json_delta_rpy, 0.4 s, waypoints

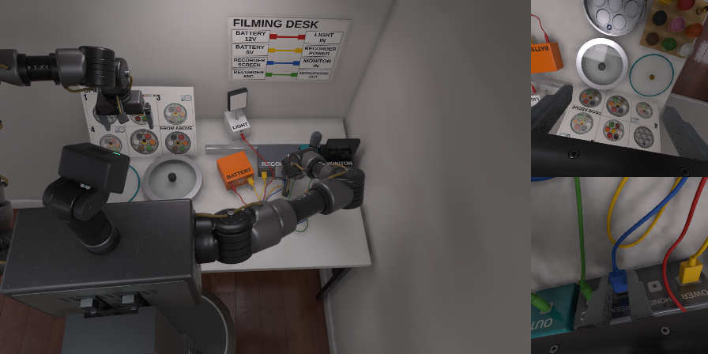R 494 -502 50, 34 -2 -94, 6 100 0, 19. L 457 10 474, 0 0 -100, 0 100 0, 110. Base. Camera -247 -240 1381, 49 -12 -87, -11 -99 8

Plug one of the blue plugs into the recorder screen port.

{"right": {"position": {"x": 6.8, "y": -1.6, "z": -3.0}, "grip": 0.09}, "left": {"position": {"x": -0.4, "y": 0.0, "z": 0.2}}}
